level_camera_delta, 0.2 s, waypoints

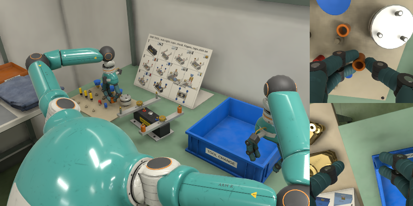R 292 591 626, 0 100 0, -61 0 79, 51, tips 0 -34 145, 12 34 147, -12 34 147. L -240 724 1246, 0 100 0, 81 0 -59, 8, tips 0 12 145, 12 -12 146, -12 -14 146. Camera 774, -2 52 85, 100 4 0

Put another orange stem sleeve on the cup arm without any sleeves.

R500500500t500500500i500500500m500500500 L520462496500504500492t500491496i500506498m500509497
